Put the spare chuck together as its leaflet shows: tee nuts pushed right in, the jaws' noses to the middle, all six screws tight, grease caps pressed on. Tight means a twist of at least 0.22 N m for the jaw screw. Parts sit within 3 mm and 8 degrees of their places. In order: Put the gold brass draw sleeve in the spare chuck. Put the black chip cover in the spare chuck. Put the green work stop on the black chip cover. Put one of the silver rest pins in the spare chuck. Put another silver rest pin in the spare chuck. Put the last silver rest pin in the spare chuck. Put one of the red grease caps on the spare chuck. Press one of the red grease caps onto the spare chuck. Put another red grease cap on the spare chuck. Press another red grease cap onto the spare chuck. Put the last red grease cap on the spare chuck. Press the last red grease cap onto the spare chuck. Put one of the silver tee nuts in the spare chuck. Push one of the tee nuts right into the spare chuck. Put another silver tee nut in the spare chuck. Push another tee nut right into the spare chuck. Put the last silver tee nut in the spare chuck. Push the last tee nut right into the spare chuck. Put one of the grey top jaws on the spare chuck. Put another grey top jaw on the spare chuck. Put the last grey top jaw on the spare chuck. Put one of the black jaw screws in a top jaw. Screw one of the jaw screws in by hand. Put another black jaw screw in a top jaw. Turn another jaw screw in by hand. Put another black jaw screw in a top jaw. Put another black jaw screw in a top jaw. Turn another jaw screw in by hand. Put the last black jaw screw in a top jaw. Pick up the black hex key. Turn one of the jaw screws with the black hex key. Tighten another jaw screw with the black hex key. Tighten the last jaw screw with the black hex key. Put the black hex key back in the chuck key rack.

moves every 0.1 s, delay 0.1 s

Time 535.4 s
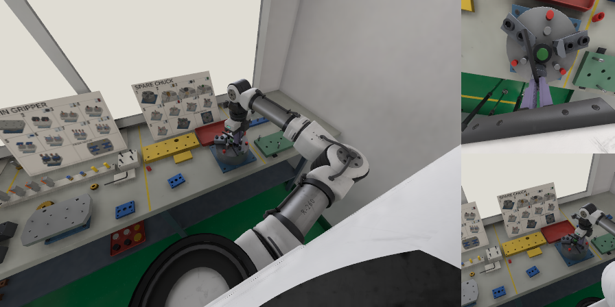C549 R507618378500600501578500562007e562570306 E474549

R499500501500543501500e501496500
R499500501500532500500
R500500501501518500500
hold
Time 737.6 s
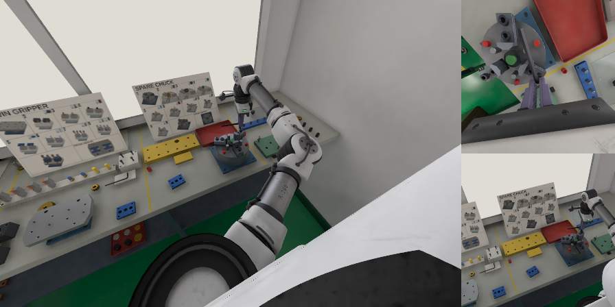C549 R512617403499600500478500598007e546578322 E474549

R500501500500482500500
R500501500500489500500
R500500500500496500500
hold
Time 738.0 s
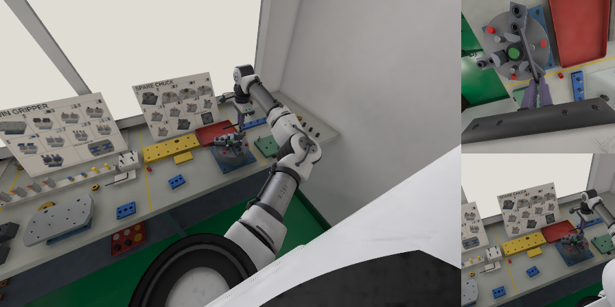C549 R512617403499600499462500592007e546578322 E474549

hold
R501501500
R502503501
R503505501
R502504501
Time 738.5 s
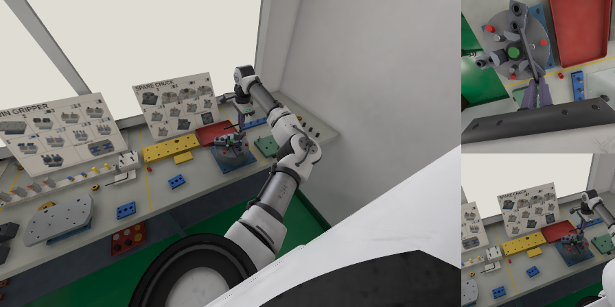C549 R513619404499600499462500592007e546579322 E474549

R501503500
hold
hold
hold
R500500500500496500500
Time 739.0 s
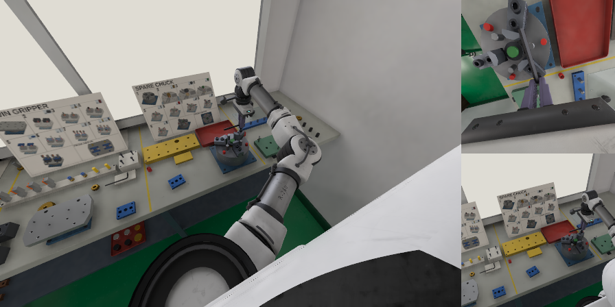C549 R513619404499600499462500592007e546579322 E474549

R500501500500492500500
R500502500
R500502500
R500503501500504500500
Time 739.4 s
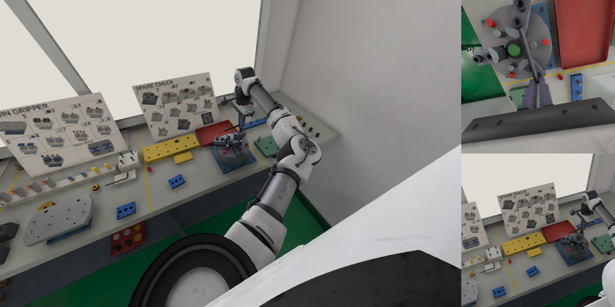C549 R513619404499600499455500590007e546579322 E474549

R500504501500508500500
R500504500500510500500
R500505500500510500500
R500505501500507500500
